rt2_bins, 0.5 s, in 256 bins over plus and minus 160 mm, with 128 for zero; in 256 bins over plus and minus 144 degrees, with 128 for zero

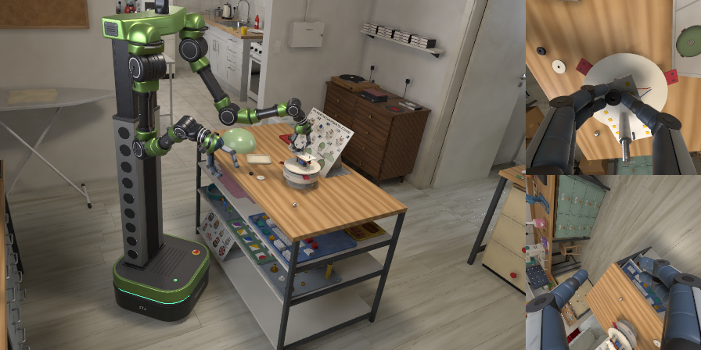R 505 -361 325, 62 -12 -78, -78 -1 -62, 72, tips 0 -45 145, 12 44 147, -12 44 147. L 668 290 185, -7 -3 -100, 91 41 -7, 18, tips 0 19 145, 12 -15 146, -12 -16 147. Base. Camera 1010 -1755 1093, -22 86 -47, 95 29 9

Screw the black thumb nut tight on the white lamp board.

0 128 128 128 128 128 128 108 128 128 128 128 128 128 128 128 128 127 129 128 128 128 171 203 128 129 128 128 125 128 128 126 128 128 128 128
